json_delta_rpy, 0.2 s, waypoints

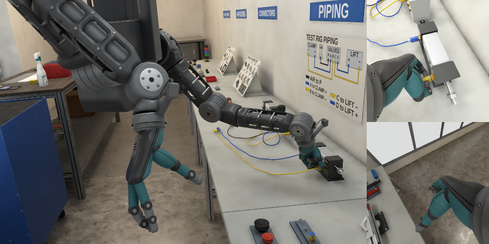R 320 -525 1131, 56 3 -83, -54 -74 -39, 96, tips 15 -12 123, 21 106 124, 4 106 125, -13 107 122. L 653 216 834, 53 -27 -80, 29 -83 47, 2, tips 15 -35 104, 18 -59 107, 7 -45 62, -10 -44 55. Base. Camera 502 -1007 1447, -29 91 -31, 96 27 -9

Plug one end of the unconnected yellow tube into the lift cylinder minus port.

{"right": {"position": {"x": 3.0, "y": 0.9, "z": 0.4}, "rotation": {"roll": 0.1, "pitch": -0.1, "yaw": 0.0}}, "left": {"position": {"x": 1.5, "y": 0.2, "z": 2.1}, "rotation": {"roll": 0.1, "pitch": -0.4, "yaw": -0.3}, "grip": 0.00, "thumb": {"thumb_x": 5.1, "thumb_y": -14.8, "thumb_z": -7.7}, "index": {"index_x": 4.0, "index_y": 17.0, "index_z": -10.0}, "middle": {"middle_x": 0.0, "middle_y": 0.2, "middle_z": 0.6}, "ring": {"ring_x": 0.0, "ring_y": -0.1, "ring_z": 0.0}}}
